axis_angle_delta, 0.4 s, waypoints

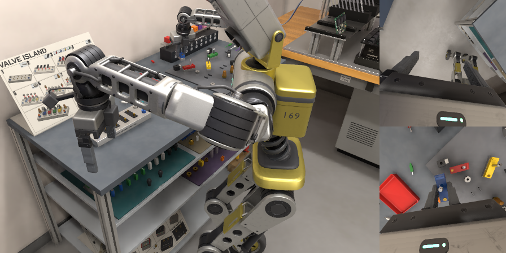R 380 -591 126, 14 -21 -97, -84 -54 0, 22. L 385 383 317, 0 0 -100, 0 -100 0, 110. Base. Camera 103 933 805, 12 -80 -59, -99 -15 1

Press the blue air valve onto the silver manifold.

right position: 5.6 14.2 -0.4; rotation: 0.03 0.06 1.00 6.3; gripper: 1.6
left position: 0.0 0.0 0.0
base: 0.0 0.0 0.0
